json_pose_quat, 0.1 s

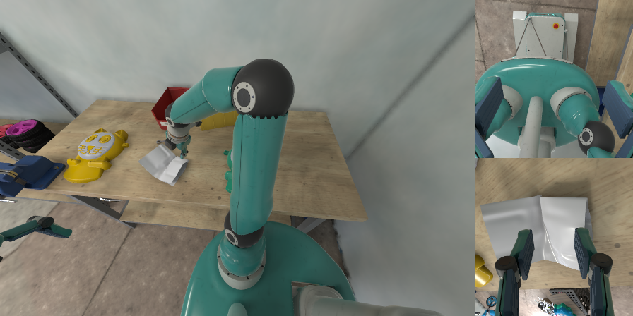R 347 -469 1005, 35 -18 -92, -81 43 -39, 42. L 367 -56 1204, 0 0 -100, 0 -100 0, 96. Camera 67 -75 1498, 6 -61 -79, -100 -9 0
{"right": {"position": [0.347, -0.469, 1.005], "rotation": [0.105, -0.505, 0.840, -0.170], "gripper": 0.042}, "left": {"position": [0.367, -0.056, 1.204], "rotation": [0.001, 1.000, 0.000, -0.001], "gripper": 0.096}}

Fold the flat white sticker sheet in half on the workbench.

{"right": {"position": [0.327, -0.463, 0.995], "rotation": [0.125, -0.501, 0.831, -0.207], "gripper": 0.053}, "left": {"rotation": [0.002, 1.000, 0.000, 0.000]}}
